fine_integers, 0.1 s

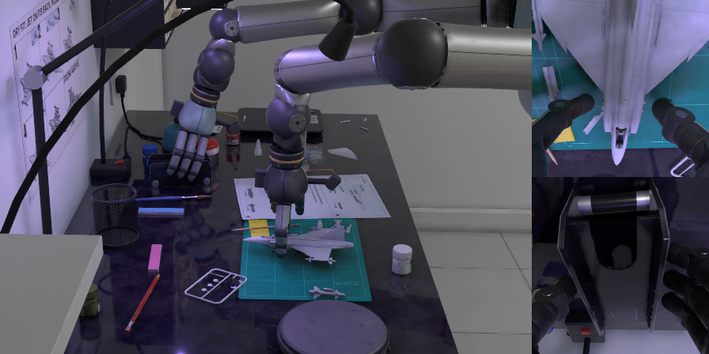R 792 -203 792, 34 4 -94, -15 99 -1, 70, tips 0 -45 145, 23 43 146, 0 43 146, -23 43 146. L 575 112 782, 1 1 -100, 10 100 1, 47, tips 0 36 145, 23 -102 130, 0 -29 147, -23 -102 130. Base. Camera 609 1398 1476, 0 -91 -41, -100 -1 1
79219,-20272,79244,-2110,27872,273,7036,0,-4515,14491,2303,4291,14635,0,4291,14635,-2303,4291,14635,57537,11207,78168,1551,31235,199,4737,0,3584,14525,2303,-10189,12988,0,-2923,14683,-2303,-10187,12990,0,0,0

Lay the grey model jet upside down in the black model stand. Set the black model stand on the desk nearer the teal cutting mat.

79232,-20273,79240,-2108,27869,274,6413,0,-4392,14492,2303,3791,14635,0,3791,14635,-2303,3791,14635,57549,11209,78176,1549,31233,200,3834,0,3084,14525,2303,-10343,12919,0,-2423,14683,-2303,-10341,12921,-3,20,1
